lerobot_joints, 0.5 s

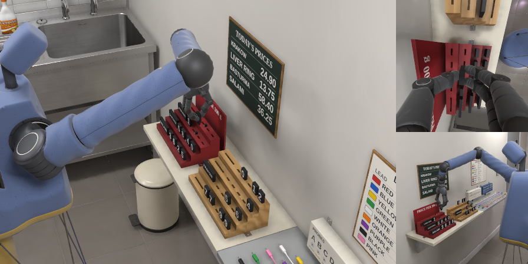R joints 122 19 -113 103 -71 20 -3, 762 -6 207, 10 -1 -99, -99 8 -10, 7, tips 0 -15 175, 15 15 177, -15 15 178. Torso joints 645. Base. Camera -111 -1680 1449, 38 72 -58, 89 -46 1
{"j1.pos": 121.5, "j2.pos": 18.7, "j3.pos": -113.2, "j4.pos": 102.8, "j5.pos": -71.2, "j6.pos": 20.2, "j7.pos": -3.0, "grip.pos": 5, "thumb_x.pos": 0.0, "thumb_y.pos": -14.8, "thumb_z.pos": 175.2, "index_x.pos": 15.2, "index_y.pos": 14.9, "index_z.pos": 177.5, "middle_x.pos": -15.2, "middle_y.pos": 14.9, "middle_z.pos": 177.6, "t1.pos": 645.2, "forward.pos": 0.0, "left.pos": 0.0, "turn_left.pos": 0.0}

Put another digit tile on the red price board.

{"j1.pos": 117.2, "j2.pos": 13.0, "j3.pos": -113.1, "j4.pos": 98.5, "j5.pos": -69.6, "j6.pos": 18.8, "j7.pos": -0.9, "grip.pos": 0, "thumb_x.pos": 0.0, "thumb_y.pos": -3.6, "thumb_z.pos": 170.5, "index_x.pos": 15.2, "index_y.pos": 5.4, "index_z.pos": 174.1, "middle_x.pos": -15.2, "middle_y.pos": 4.5, "middle_z.pos": 173.5, "t1.pos": 645.1, "forward.pos": 0.0, "left.pos": -0.1, "turn_left.pos": 0.0}
